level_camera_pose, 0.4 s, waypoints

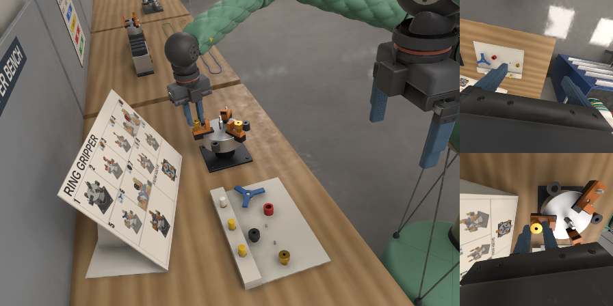R -155 533 870, 0 100 0, 86 0 51, 24. L 216 311 418, 0 100 0, 24 0 -97, 110. Camera 686, -6 61 79, 99 10 0
R461633467500600500586500551024 L554578355500600500524500403110

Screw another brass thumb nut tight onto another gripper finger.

R461633467500600500586500551039
